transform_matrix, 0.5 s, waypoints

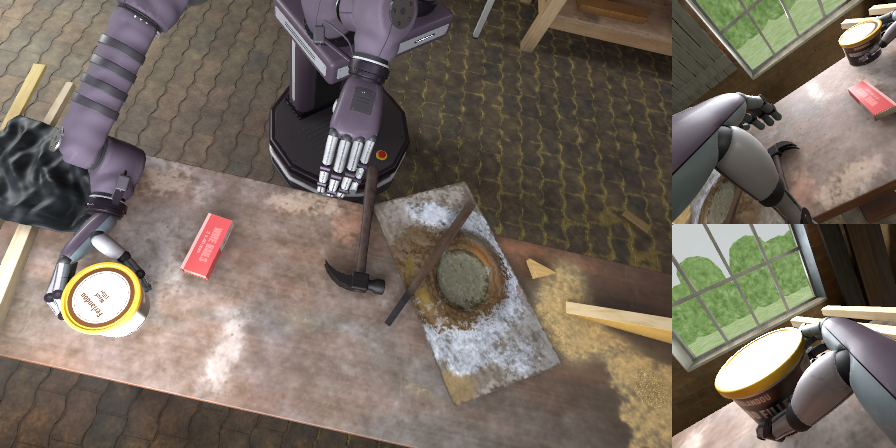R 511 -895 68, 91 -4 -42, 5 -98 21, 97, tips 11 -10 140, 20 103 140, 3 100 140, -13 96 136, -27 99 121. L 514 -461 177, 5 -17 -98, -70 70 -15, 114, tips 16 34 133, 21 -118 135, 4 -118 135, -13 -119 131, -29 -120 112. Camera 821 -729 757, -30 31 -90, 55 83 10
right matrix: 0.416 0.049 0.908 0.511 0.208 -0.977 -0.043 -0.895 0.885 0.207 -0.417 0.068; gripper: 0.097; thumb: 0.011 -0.010 0.140; index: 0.020 0.103 0.140; middle: 0.003 0.100 0.140; ring: -0.013 0.096 0.136; little: -0.027 0.099 0.121
left matrix: -0.711 -0.701 0.051 0.514 -0.698 0.696 -0.168 -0.461 0.083 -0.155 -0.984 0.177; gripper: 0.114; thumb: 0.016 0.034 0.133; index: 0.021 -0.118 0.135; middle: 0.004 -0.118 0.135; ring: -0.013 -0.119 0.131; little: -0.029 -0.120 0.112

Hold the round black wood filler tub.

right matrix: 0.414 0.049 0.909 0.510 0.211 -0.976 -0.044 -0.896 0.886 0.210 -0.414 0.075; gripper: 0.082; thumb: 0.019 0.022 0.141; index: 0.021 0.082 0.141; middle: 0.004 0.090 0.140; ring: -0.013 0.094 0.136
left matrix: -0.711 -0.701 0.051 0.514 -0.698 0.696 -0.169 -0.460 0.083 -0.155 -0.984 0.177; thumb: 0.015 0.034 0.133; index: 0.021 -0.118 0.136; middle: 0.004 -0.119 0.135
